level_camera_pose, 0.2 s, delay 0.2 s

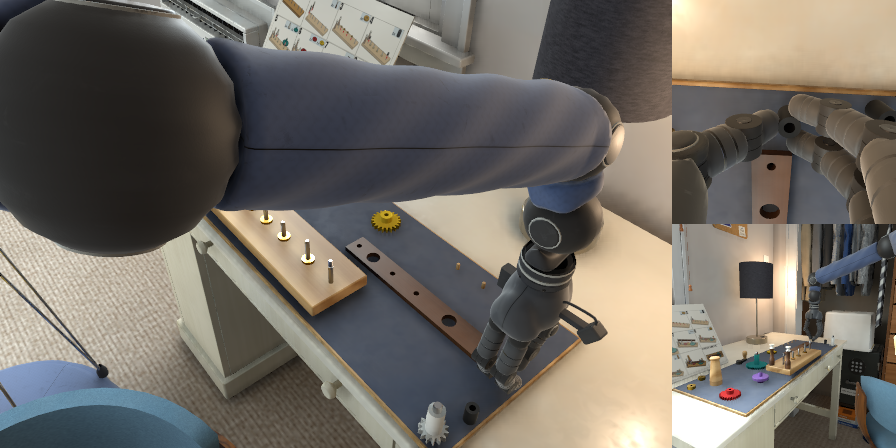R 231 652 451, 0 100 0, -79 0 -61, 5, tips 0 -14 176, 15 13 178, -15 13 178. Base. Camera 701, -1 66 75, 100 1 0
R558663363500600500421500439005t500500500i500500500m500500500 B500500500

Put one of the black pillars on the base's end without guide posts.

R558659363500600500421500439000t500505499i500497499m500496499
